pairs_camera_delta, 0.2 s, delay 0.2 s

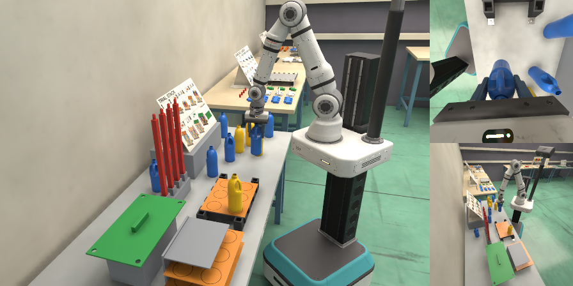R 207 -40 1603, 4 90 44, -96 -8 25, 54. Base. Camera 868, -5 -90 -43

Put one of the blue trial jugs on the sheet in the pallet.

position x=-7 y=-56 z=-46 rotation rx=-0.7 ry=-15.5 rz=-7.7 grip=-4
